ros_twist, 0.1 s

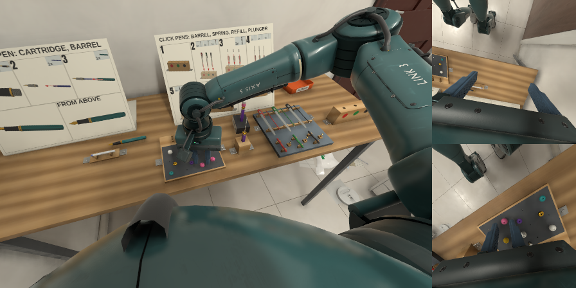R 397 -63 49, 0 0 -100, 33 94 0, 24. L 311 364 288, 0 0 -100, 0 100 0, 110. Base. Head -16 51. Camera 103 -21 478, 61 -18 -77, -28 -96 0

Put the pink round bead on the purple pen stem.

right_twist: {linear: {x: -0.003, y: -0.001, z: -0.013}, angular: {x: 0.00, y: 0.00, z: 0.00}}
right_gripper: {position: 0.024}
left_twist: {linear: {x: 0.000, y: 0.000, z: 0.000}, angular: {x: 0.00, y: 0.00, z: 0.00}}
left_gripper: {position: 0.110}
cmd_vel: {linear: {x: 0.000, y: 0.000}, angular: {z: 0.00}}
head: {pan: 0.00, tilt: 0.00}
